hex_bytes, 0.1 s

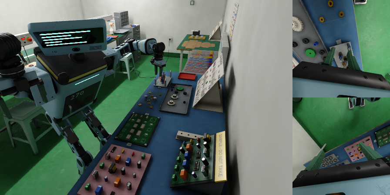R -420 336 526, 0 100 0, 59 0 81, 110. L 82 562 1314, -1 100 0, -65 0 76, 38. Base. Camera 682, -1 51 86, 100 2 0

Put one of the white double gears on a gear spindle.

80080080080080080000086C6EB8047FB80088AA42800800800
